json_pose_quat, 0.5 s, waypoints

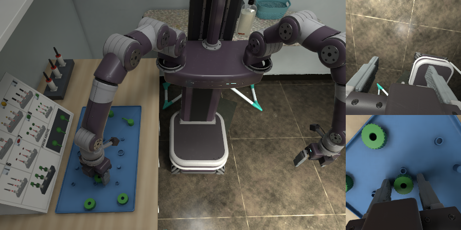R 536 -449 822, 15 -8 -98, -48 -88 0, 52. L 451 371 777, 0 0 -100, 0 -100 0, 94. Base. Camera 839 -182 1633, -59 0 -81, -1 100 1
{"right": {"position": [0.536, -0.449, 0.822], "rotation": [0.021, 0.966, -0.245, 0.084], "gripper": 0.052}, "left": {"position": [0.451, 0.371, 0.777], "rotation": [0.000, -1.000, 0.000, 0.001], "gripper": 0.094}, "base": [0.000, 0.000, 0.000]}

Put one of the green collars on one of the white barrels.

{"right": {"rotation": [0.019, 0.965, -0.245, 0.086], "gripper": 0.027}, "left": {"position": [0.451, 0.372, 0.777], "rotation": [0.001, -1.000, 0.000, 0.001]}}
